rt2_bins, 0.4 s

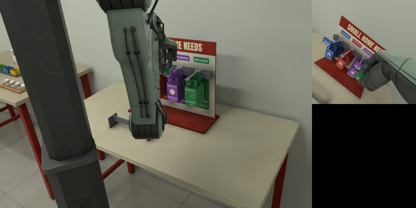R 299 400 1086, 3 9 -100, 76 65 8, 8, tips 19 41 148, 30 68 150, 8 68 149, -13 52 67. Base. Camera -78 -659 1522, 26 84 -47, 94 -34 -9

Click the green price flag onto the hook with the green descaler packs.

0 179 110 129 114 133 114 255 128 128 128 128 128 128 128 128 128 128 128 128 128 128 128
